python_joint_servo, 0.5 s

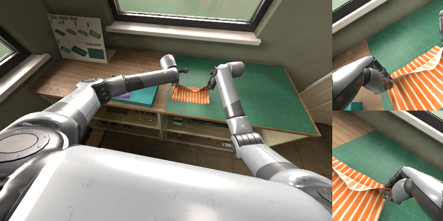R joints 32 14 -12 76 21 -77 21, 665 -184 851, -21 17 -96, 98 1 -21, 0, tips 16 40 124, 24 51 125, 6 50 125, -13 48 121. L joints 55 33 -66 80 45 -61 66, 654 34 852, -19 -17 -97, -98 0 20, 0, tips 17 -39 124, 24 -51 125, 6 -49 125, -13 -48 121. Torso joints 684. Base. Head 10 60. Camera 116 11 1422, 49 9 -87, 17 -98 0
right.servo_j([0.557, 0.236, -0.201, 1.332, 0.363, -1.347, 0.369])
right.gripper.move(0.000)
right.move_thumb(0.016, 0.040, 0.124)
right.move_index(0.024, 0.051, 0.125)
right.move_middle(0.006, 0.050, 0.125)
right.move_ring(-0.013, 0.048, 0.121)
left.servo_j([0.957, 0.570, -1.155, 1.404, 0.786, -1.061, 1.159])
left.gripper.move(0.000)
left.move_thumb(0.017, -0.039, 0.124)
left.move_index(0.024, -0.051, 0.125)
left.move_middle(0.006, -0.049, 0.125)
left.move_ring(-0.013, -0.048, 0.121)
torso.move(0.684)
base.move(0.000, 0.000, 0.000)
head.move(0.175, 1.048)

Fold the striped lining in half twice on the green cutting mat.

right.servo_j([0.591, 0.236, -0.202, 1.286, 0.376, -1.363, 0.367])
right.move_thumb(0.019, 0.054, 0.120)
right.move_index(0.023, 0.041, 0.122)
right.move_middle(0.006, 0.046, 0.123)
right.move_ring(-0.012, 0.048, 0.121)
left.servo_j([0.972, 0.553, -1.147, 1.362, 0.835, -1.072, 1.128])
left.move_thumb(0.018, -0.052, 0.120)
left.move_index(0.023, -0.042, 0.121)
left.move_middle(0.006, -0.044, 0.123)
head.move(0.172, 1.046)
